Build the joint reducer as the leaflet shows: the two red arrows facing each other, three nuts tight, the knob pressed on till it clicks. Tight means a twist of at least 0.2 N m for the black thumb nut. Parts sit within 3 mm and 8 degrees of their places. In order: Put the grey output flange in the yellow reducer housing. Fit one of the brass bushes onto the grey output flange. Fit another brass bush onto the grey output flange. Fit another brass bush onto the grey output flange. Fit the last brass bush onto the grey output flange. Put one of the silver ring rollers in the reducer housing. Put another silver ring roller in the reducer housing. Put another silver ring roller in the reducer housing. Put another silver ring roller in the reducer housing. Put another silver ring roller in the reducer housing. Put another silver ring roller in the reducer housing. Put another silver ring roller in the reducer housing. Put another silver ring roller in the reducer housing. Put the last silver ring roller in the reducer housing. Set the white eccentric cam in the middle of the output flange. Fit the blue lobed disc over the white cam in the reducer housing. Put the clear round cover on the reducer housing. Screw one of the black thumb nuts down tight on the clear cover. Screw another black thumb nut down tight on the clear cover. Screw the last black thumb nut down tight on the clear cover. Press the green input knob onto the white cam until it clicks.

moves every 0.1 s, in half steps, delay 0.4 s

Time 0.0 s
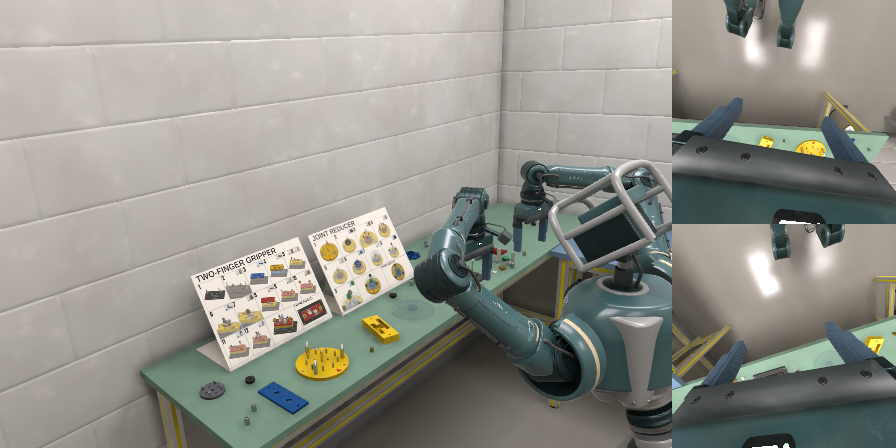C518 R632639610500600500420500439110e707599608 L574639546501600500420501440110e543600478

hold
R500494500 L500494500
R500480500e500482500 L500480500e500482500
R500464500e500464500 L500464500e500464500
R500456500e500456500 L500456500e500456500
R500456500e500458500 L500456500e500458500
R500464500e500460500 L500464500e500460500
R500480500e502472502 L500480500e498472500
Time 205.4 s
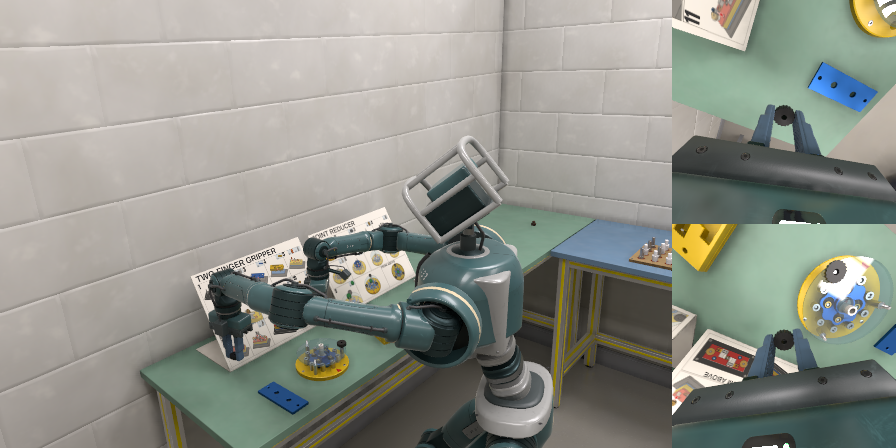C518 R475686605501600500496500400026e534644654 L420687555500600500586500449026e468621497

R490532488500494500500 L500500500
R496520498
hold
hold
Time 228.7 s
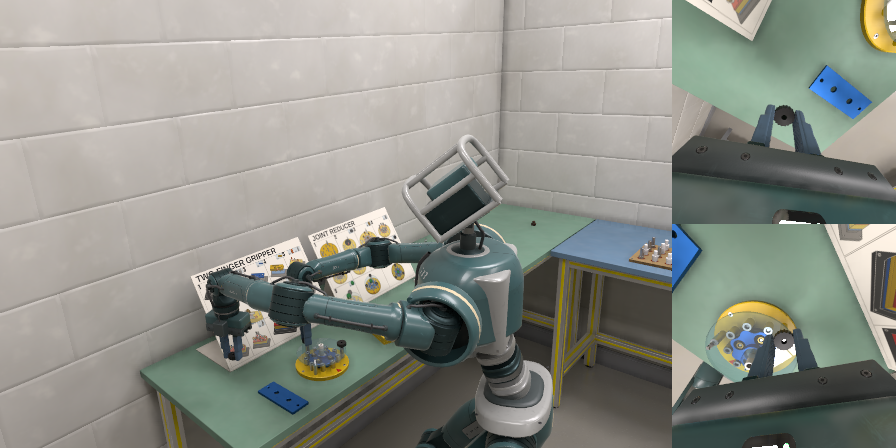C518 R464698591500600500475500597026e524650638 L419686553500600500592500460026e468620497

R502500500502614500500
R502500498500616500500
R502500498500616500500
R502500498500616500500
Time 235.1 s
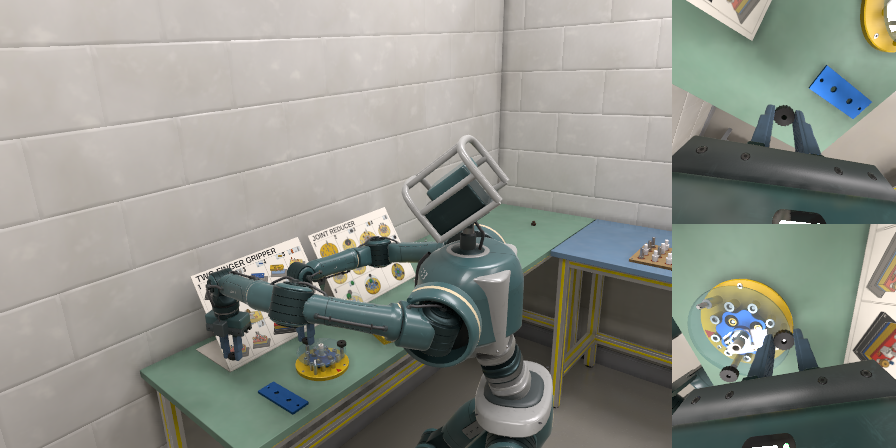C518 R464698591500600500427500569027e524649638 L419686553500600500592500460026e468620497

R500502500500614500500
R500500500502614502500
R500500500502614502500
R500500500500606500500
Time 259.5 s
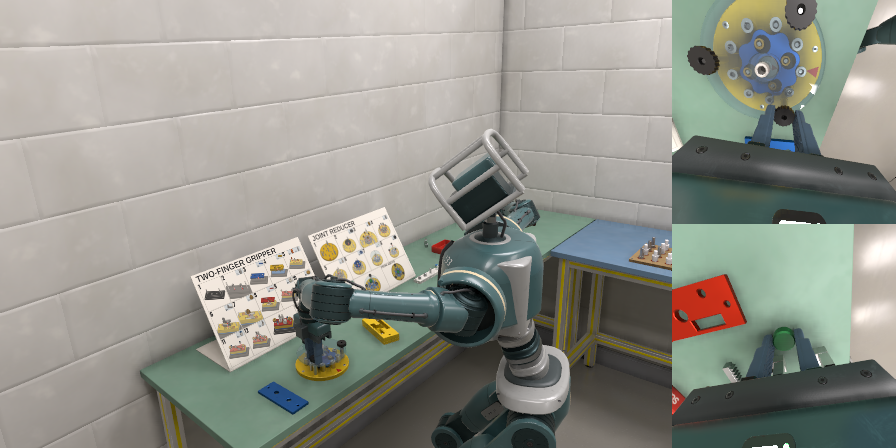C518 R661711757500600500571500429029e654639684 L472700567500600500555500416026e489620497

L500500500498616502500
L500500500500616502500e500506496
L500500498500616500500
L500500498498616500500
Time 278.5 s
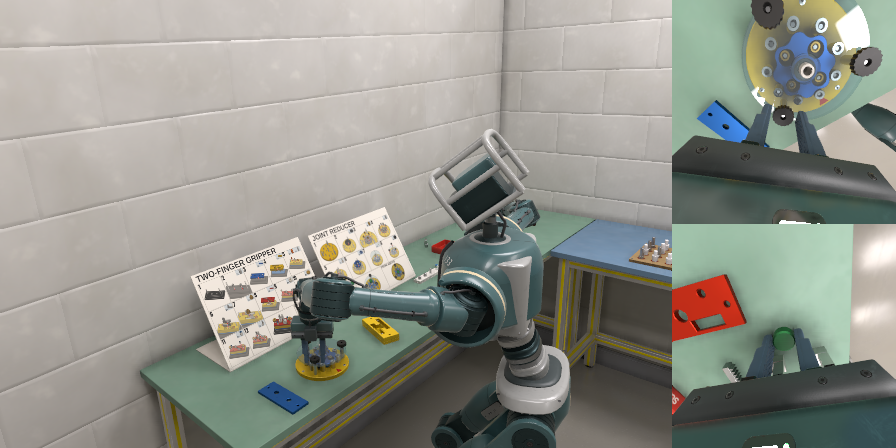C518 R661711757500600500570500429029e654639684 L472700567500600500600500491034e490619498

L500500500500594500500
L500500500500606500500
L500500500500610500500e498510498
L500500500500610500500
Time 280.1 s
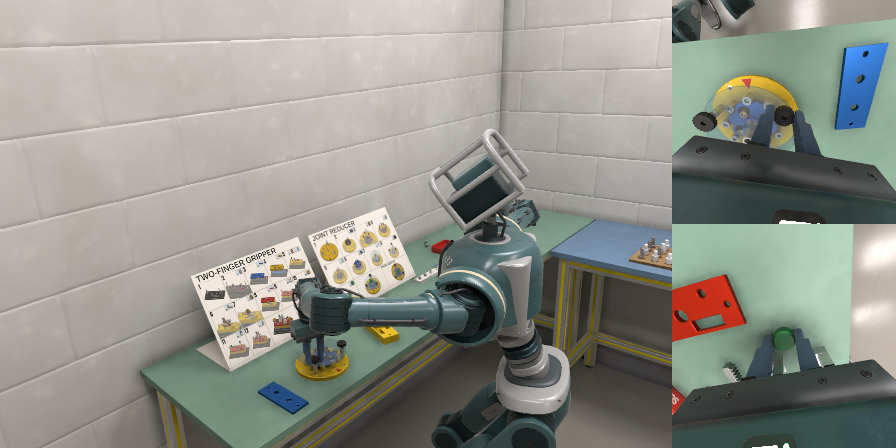C518 R661711757500600500570500429029e654639684 L472700567500600501406501465026e489625495

L500500500498614500500e500502498
L500500500500614502500
L502500500500612502500
L500500500500606500500e500504498
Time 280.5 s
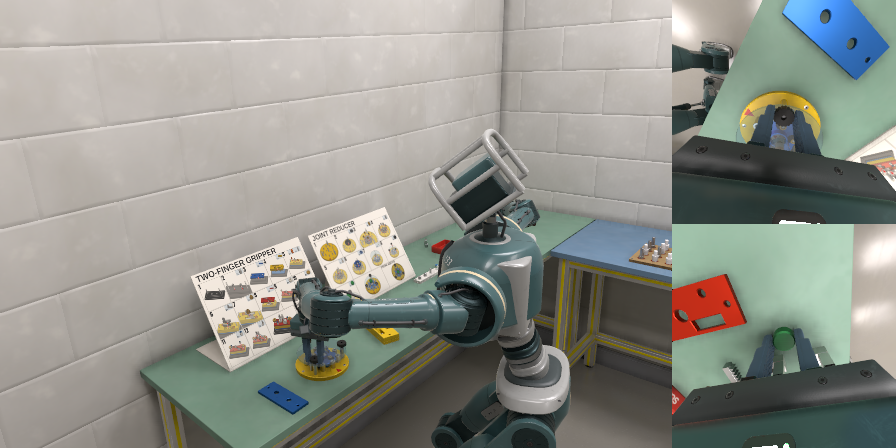C518 R661711757500600500571500429029e654639684 L472700567500600501411500546027e489626495

L500502500500566500500
L500502498500522500500
L500500498500506500500
hold
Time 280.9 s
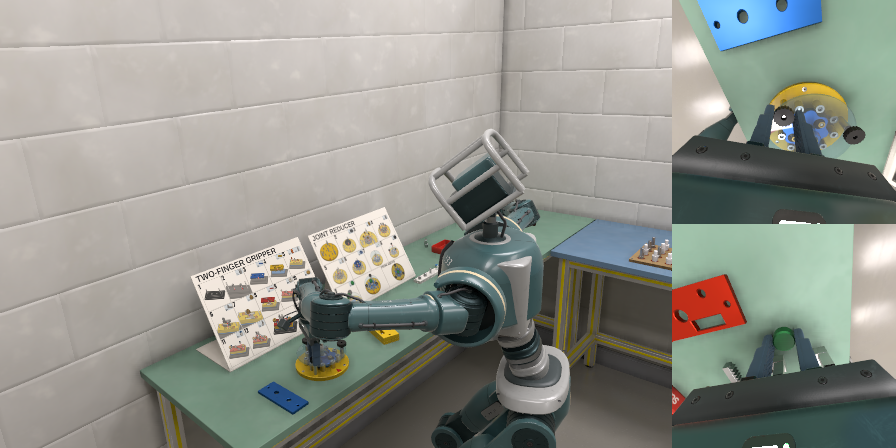C518 R661711757500600500571500429029e654639684 L472700567500600500477500597027e488628494

L500500498500502500510
L500500500500502500508
hold
L500500500
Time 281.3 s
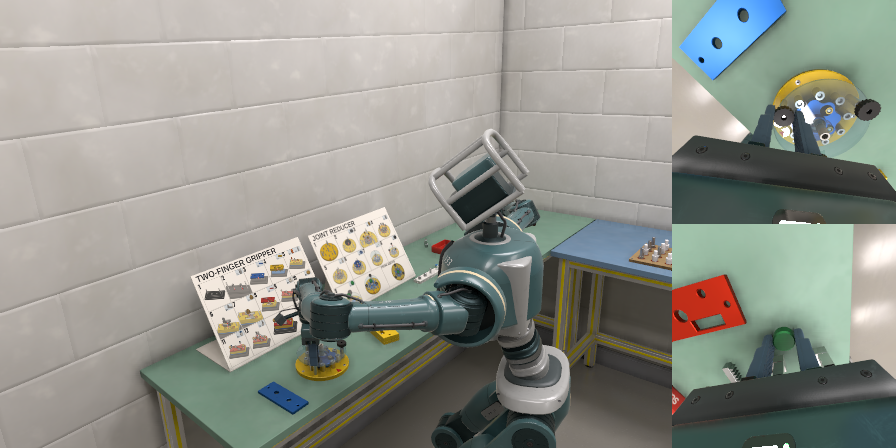C518 R661711757500600500570500429029e654639684 L472700567500600501505499600026e488628494

hold
hold
R500472500 L500486500
R498440500 L500472500
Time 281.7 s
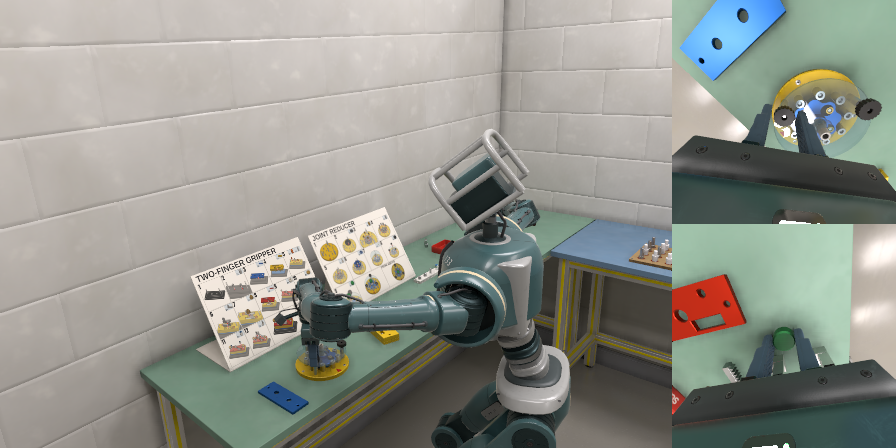C518 R661711757500600500570500429029e654639684 L472700567500600501506499600034e488628494

R496412496 L502458496
R488402490500498500500e523478483 L504450490
R467420475500494500500 L509456476
R444448458500492500500 L513468461
R426472443500490500500 L514480453
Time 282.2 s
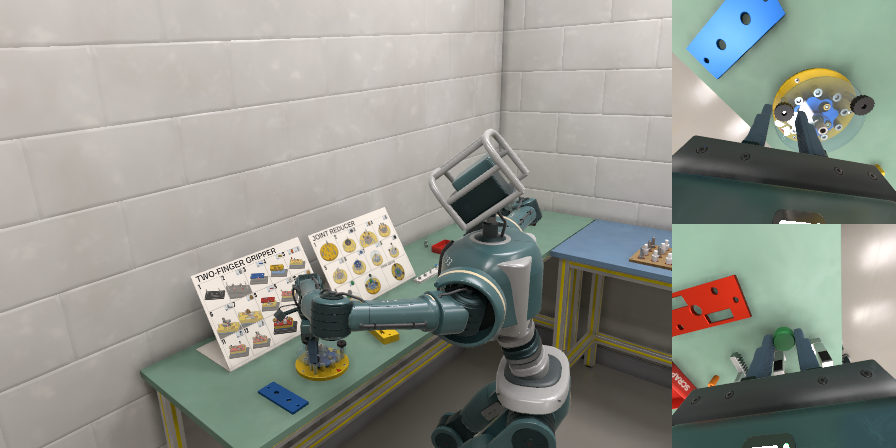C518 R661702757500600500571500429029e655637683 L472696567500600501506499600034e489627494

R415488433498488502500 L516486451e522494453
R407496428498488502500e529494467 L518488447
R401500422498486502500e521498475 L518490443
R397502420498486502500e513498483 L520492437
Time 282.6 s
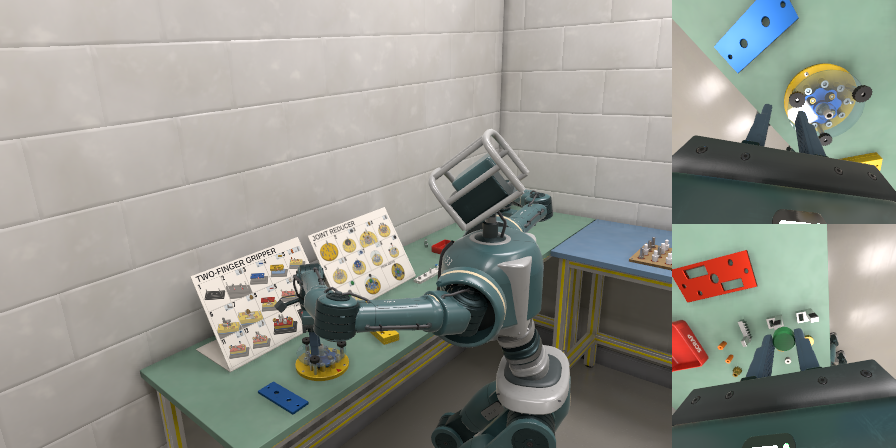C518 R652687750501600501574500432029e663631676 L474687560500600501506499600034e491624488

R395502420498486502500e506496492 L521492431
R397502420498486502500e498498502 L523492429498502500500
R397502420498486500500e490502512 L523494429
R397502420498486500500e483506523 L521494435
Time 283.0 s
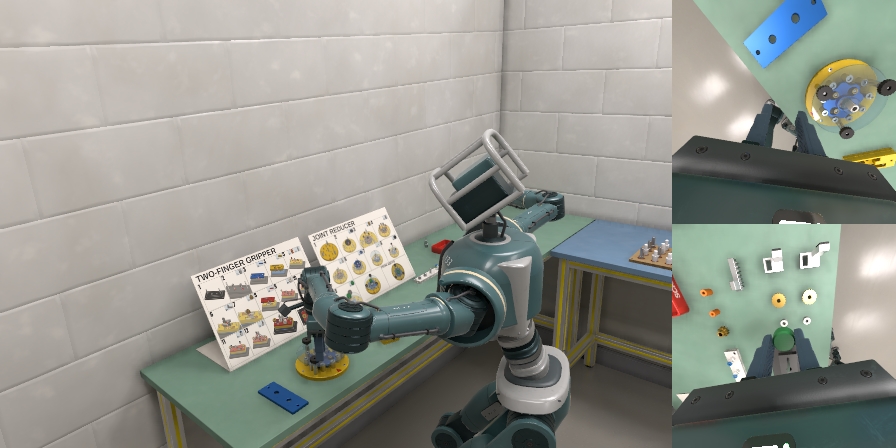C518 R632686734501600501580500440029e670629669 L478685548500600501506499600034e497624476

R397502418498486502500e477510529 L520496441
R397502420498486502500e466510539 L514496453
R397502422498486500500e454512550 L511498464
R397500420498486500500e444520556 L509498472
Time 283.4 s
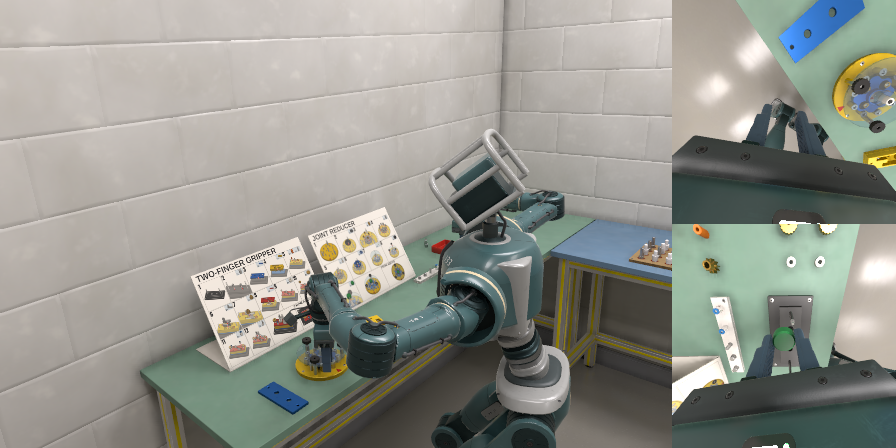C518 R610686716501600501586500449029e669628669 L483683532500600500507500600034e507628462

R399500420498486502500e430526559 L505498480
R401502420498486502500 L504498490
R405502418500486500500
R405500416500486500500
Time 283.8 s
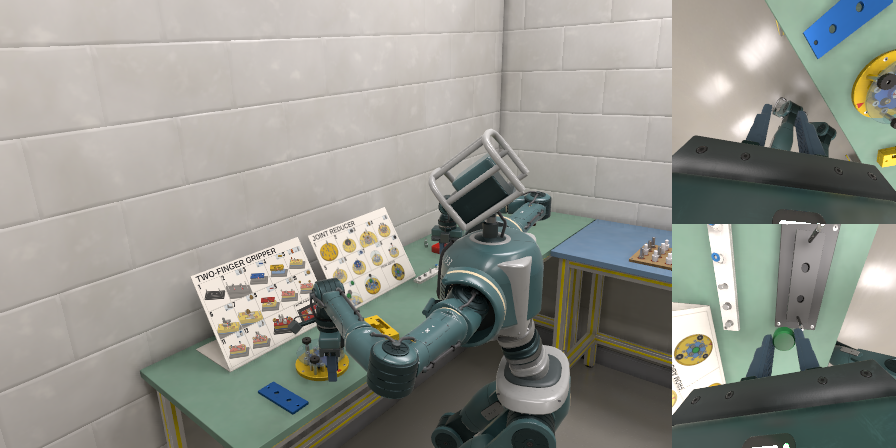C518 R587686698501600500591500458029e662631677 L486682522500600500507500600034e516633454

R407500414498486500500
R408502411498486502500
R410502411500486502500e361528517
R410500409500486500500e354522504
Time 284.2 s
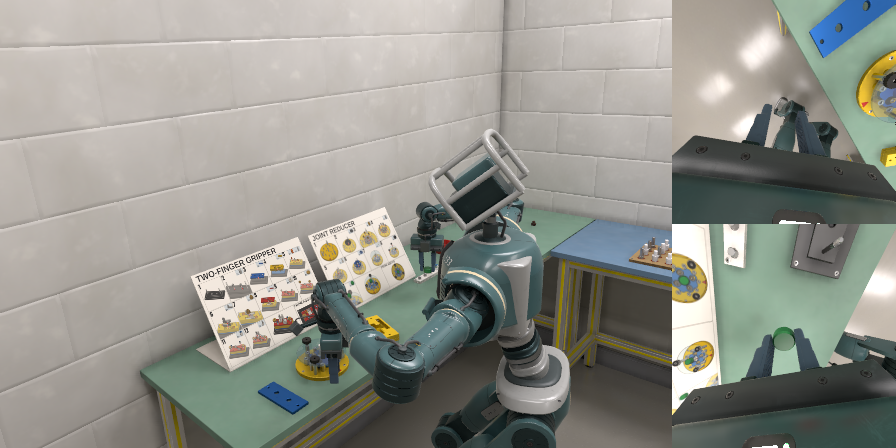C518 R566686680500600501595500468029e643637690 L487682520500600500507500600034e519634452

R412500407500486500500e355518490
R414500405498486502500e363514475
R414500405498486502500e371494465
R414500405500486502500e378486455
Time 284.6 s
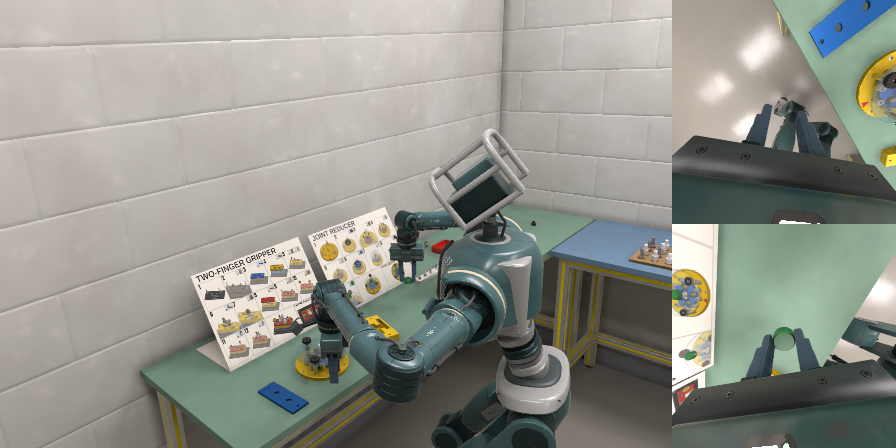C518 R546686660500600500598500479029e613645698 L487682521500600500507500600034e519634452

R414500407500486502500e384492442
R414502407500486502500e389496430
R414502405500486500500
R414498405498486502500
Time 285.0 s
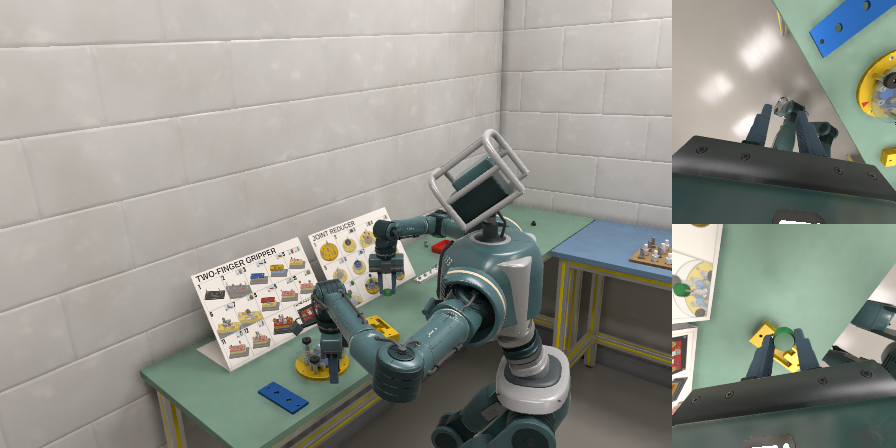C518 R527686638501600500599499489029e582647692 L487682521500600500507500600034e519634452

R414500407498486502500
R414500407498486502500
R414500407500486502500
R421502415500486502500
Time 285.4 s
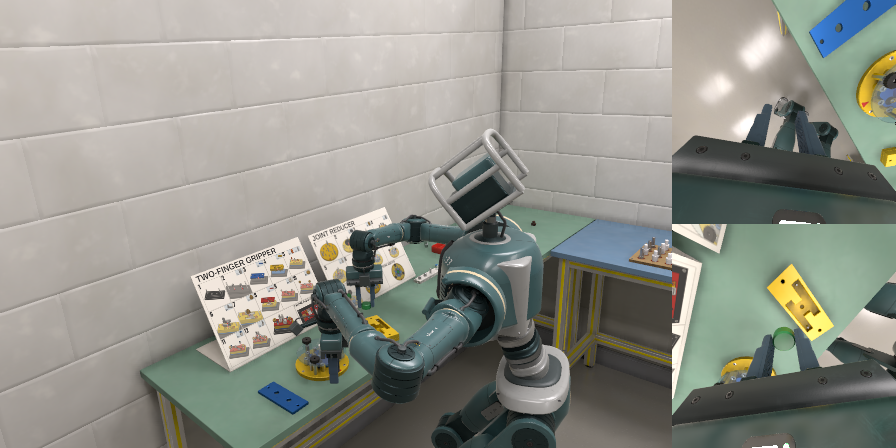C518 R508686617501600501600499500029e557646677 L487682520500600500507500600034e519634452

R427506425498488502500
R435512434498490502500
R446520446500490502500
R463526463
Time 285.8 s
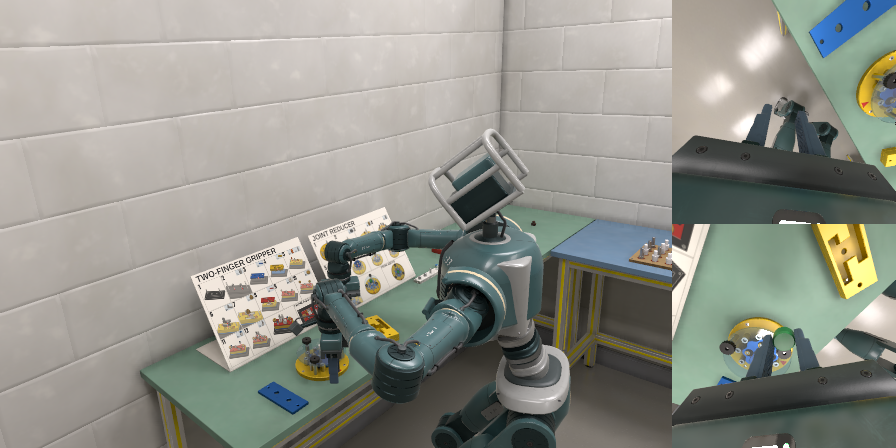C518 R490686596501600501599499510029e540643655 L487682520500600500507500600034e519634452

R479528481498496502500
R490518494498498502500
hold
hold
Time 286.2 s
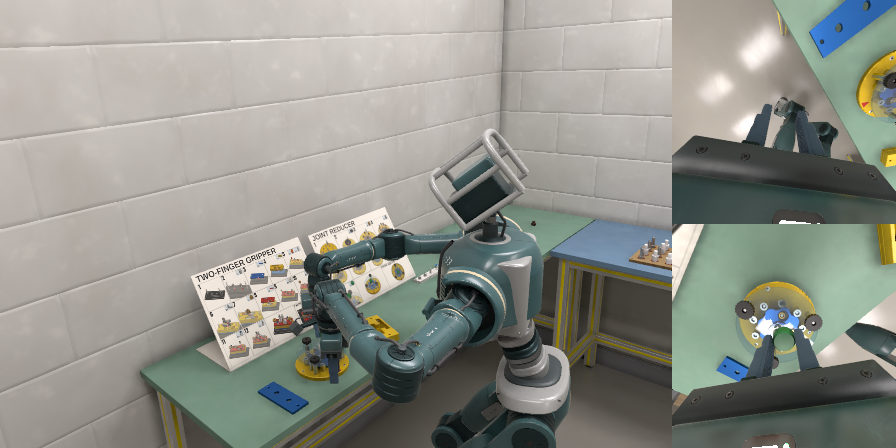C518 R478689581501600501598499518029e533642633 L487682520500600500507500600034e519634452

hold
hold
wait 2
R500502500
R502506498
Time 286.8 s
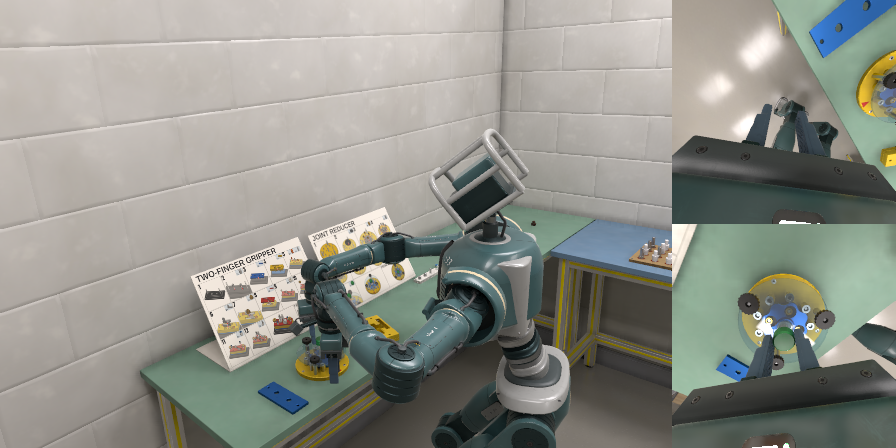C518 R476692580500600500598500519029e533643629 L487682520500600500507500600034e519634452

R502508498
R500508498
R500510498
R500514500
R500520500
R500526500
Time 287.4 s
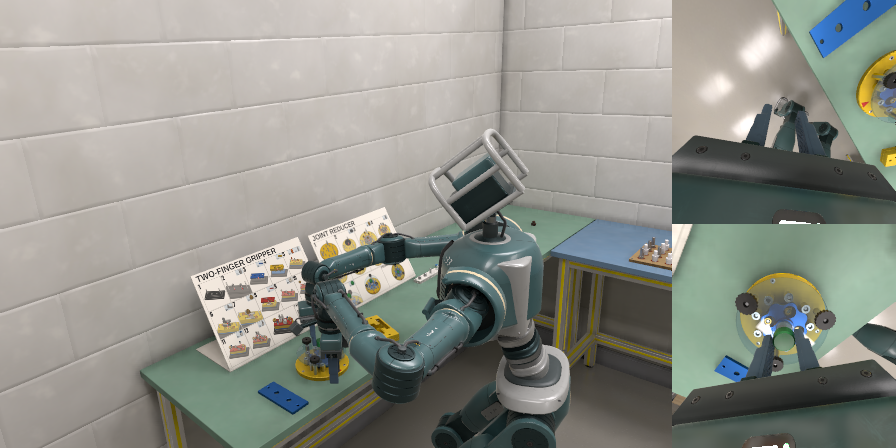C518 R476694580500600500598500519029e533644629 L487682520500600500507500600034e519634452

R502520498
R502520498
R502522498
hold
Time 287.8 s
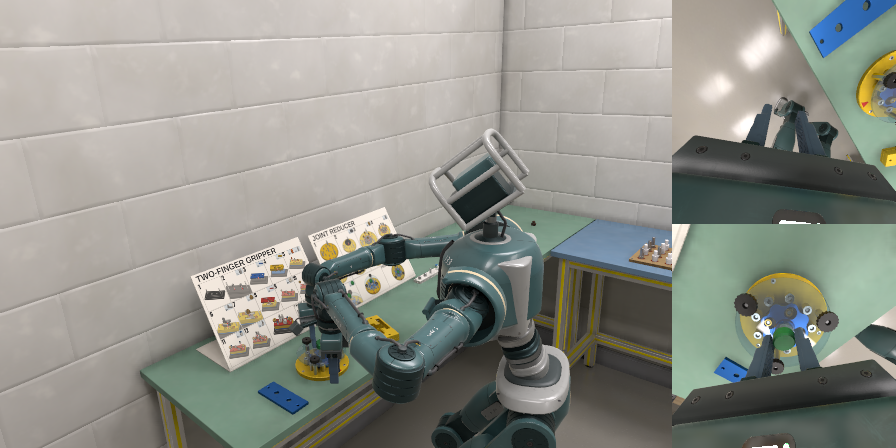C518 R476696580500600500598500518029e533645629 L487682520500600500507500600034e519634452

hold
hold
R504506498
R504498498
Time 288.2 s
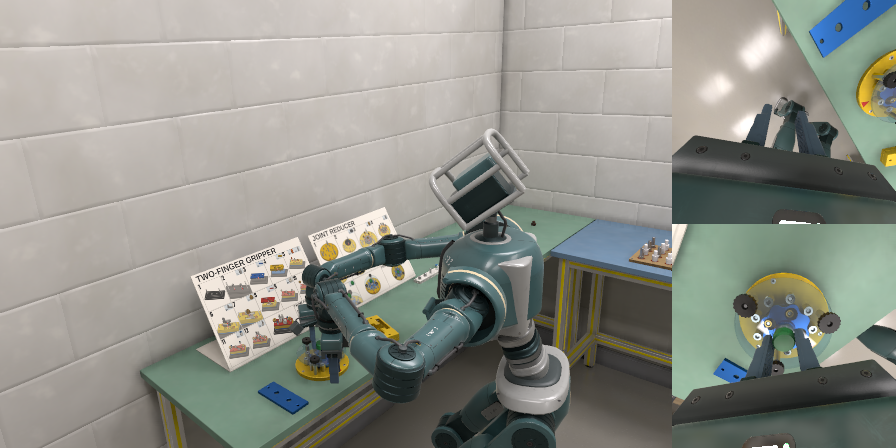C518 R476696580499600500598501518029e533645629 L487682520500600500507500600034e519634452

R502490498
R502482498
hold
R502494498
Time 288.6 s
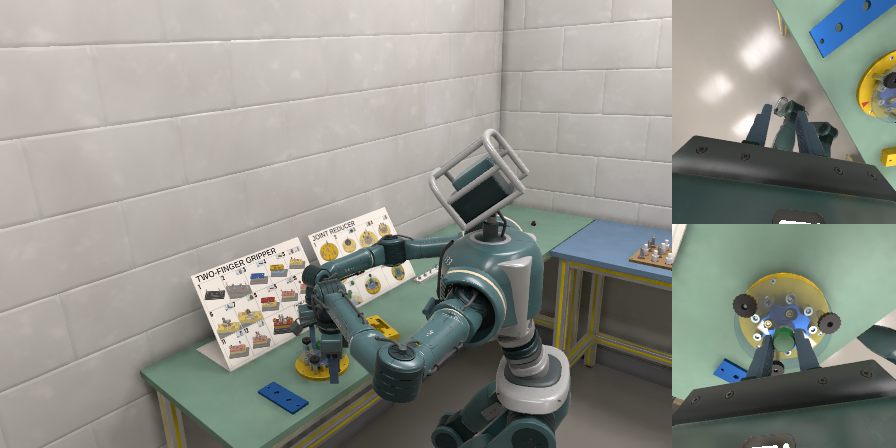C518 R476696580499600500598501518029e533645630 L487682520500600500507500600034e519634452

hold
hold
R502508498
R502518498
R502516498
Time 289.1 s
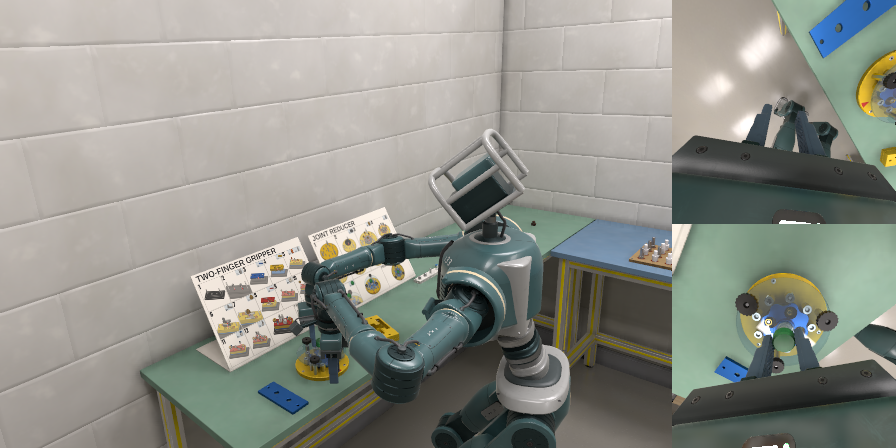C518 R476694580500600500598500519029e533644629 L487682520500600500507500600034e519634452

hold
hold
R504506498500500498510
R504506498500500500509
R500502500500500500500
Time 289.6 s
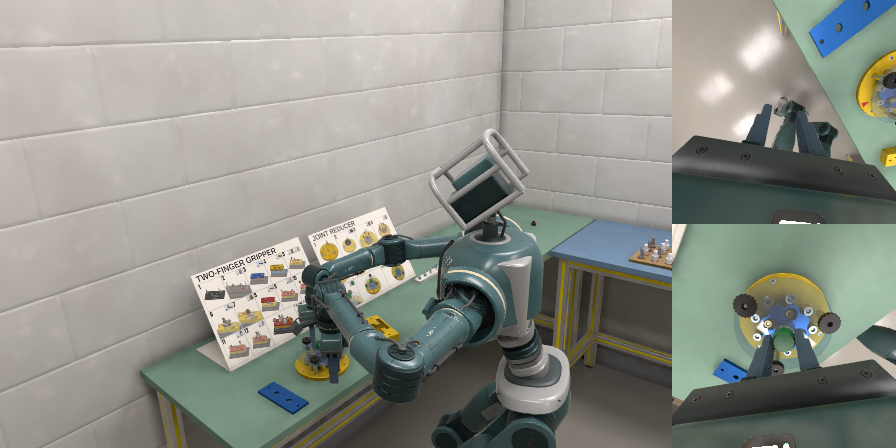C518 R476696580500600500598500518029e533645629 L487682521500600500507500600034e519634452

hold
hold
hold
R500474502
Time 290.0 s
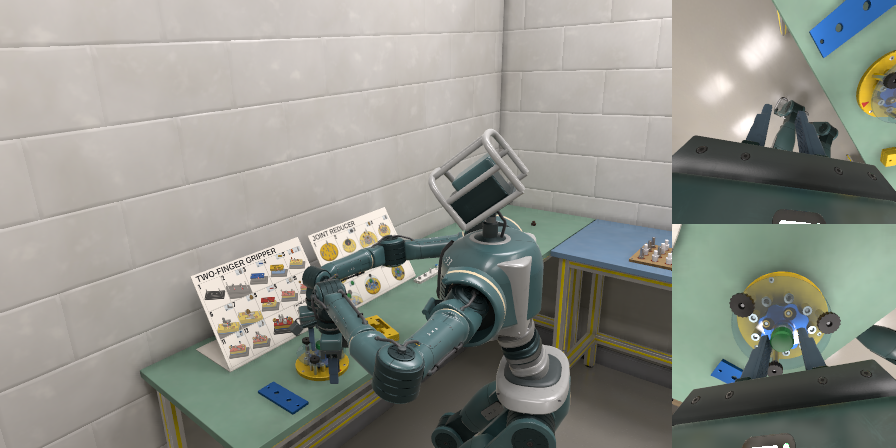C518 R476697579500600500598500519038e533646629 L487682520500600500507500600034e519634452

R504450506
R521450521
R540462540
R550474552
R556482558
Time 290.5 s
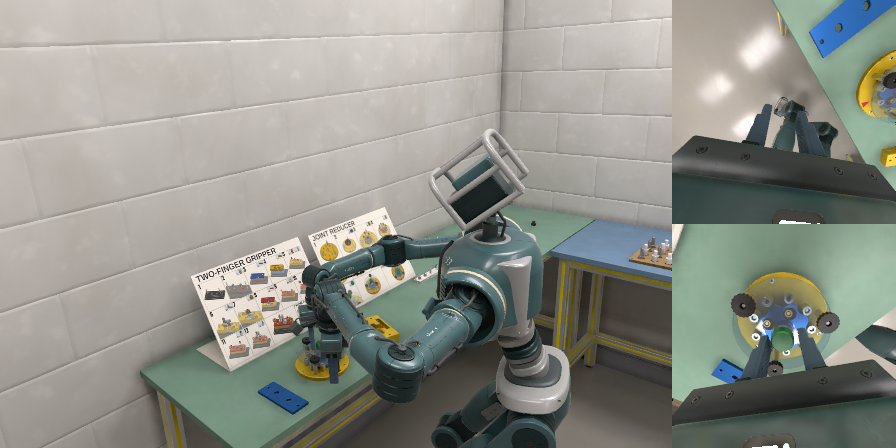C518 R476695580500600500598500519038e533645629 L487682520500600500507500600034e519634452

R565488568
R573490577
R579490583e556486600
R581490581e564482594
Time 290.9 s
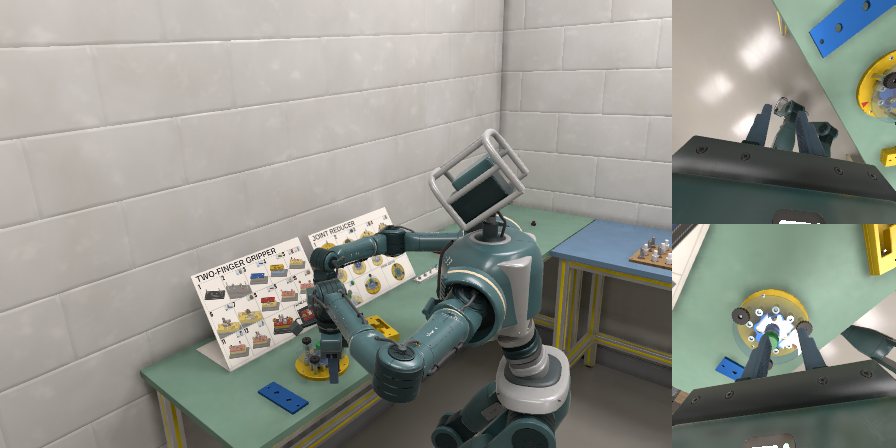C518 R484686587500600500598500519038e535641642 L487682521500600500507500600034e519634452

R573490573
R560492562
R544496546
R529496529
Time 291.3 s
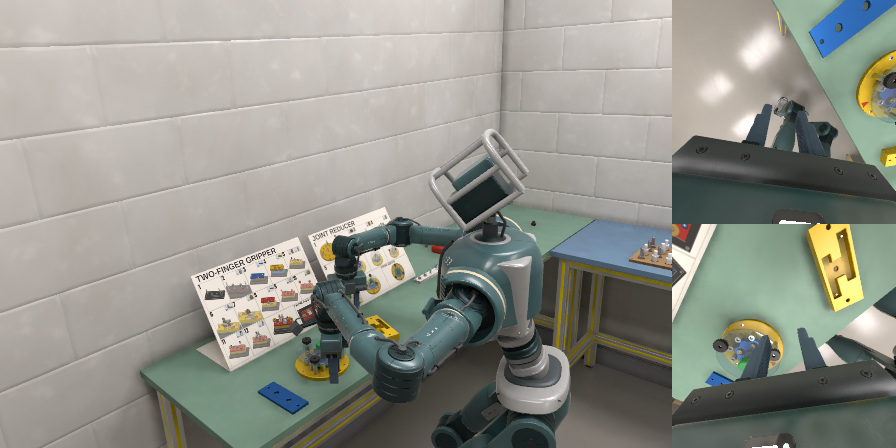C518 R499683604499600500598501519038e545640663 L487682520500600500507500600034e519634452

R515498513
R504500504500498498500
hold
hold
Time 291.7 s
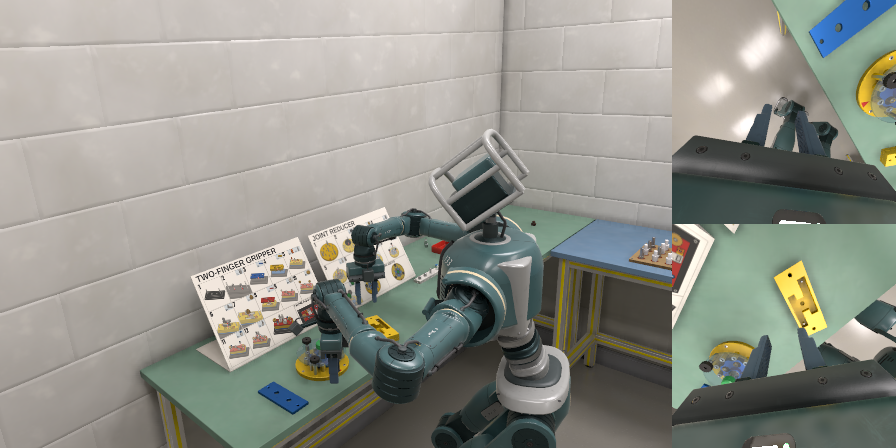C518 R512681618499600500598501519038e557640677 L487682521500600500507500600034e519634452

hold
hold
hold
hold
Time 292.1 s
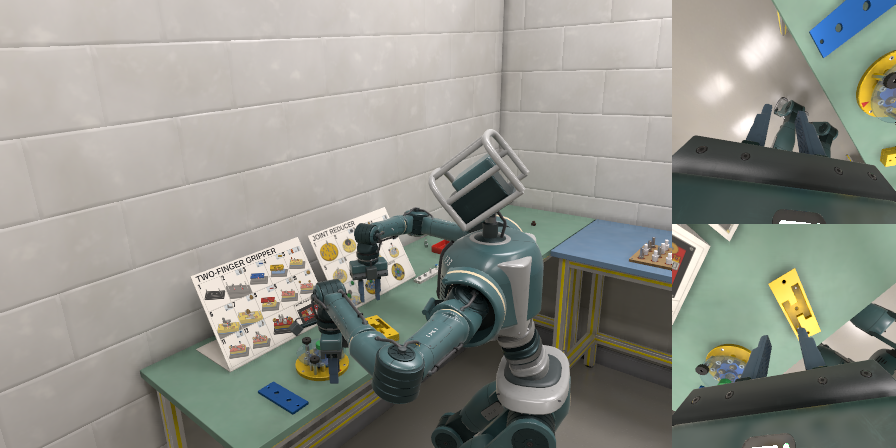C518 R514681620500600500598500519038e559640679 L487682520500600500507500600034e519634452

hold
hold
hold
hold
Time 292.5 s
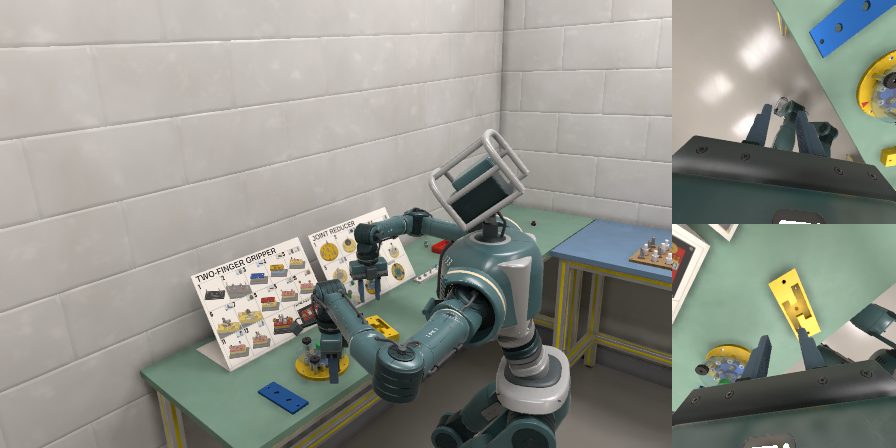C518 R514681620500600500598500519038e559640679 L487682520500600500507500600034e519634452

hold
hold
hold
hold
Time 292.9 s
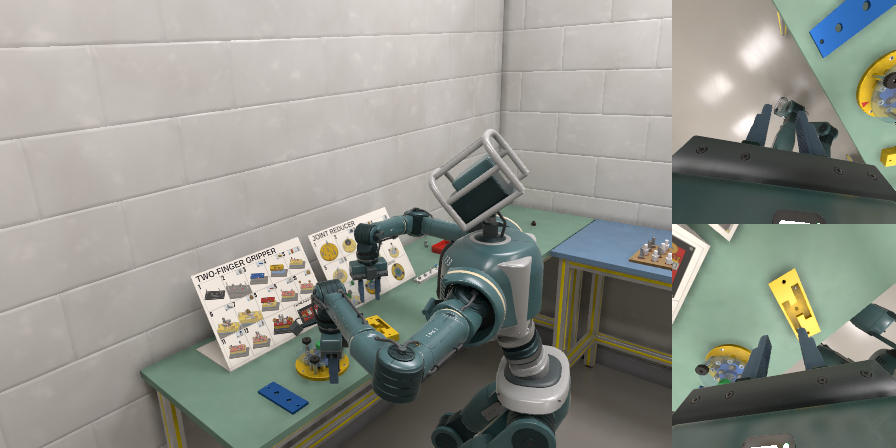C518 R514681620500600500598500519038e559640679 L487682520500600500507500600034e519634452

done
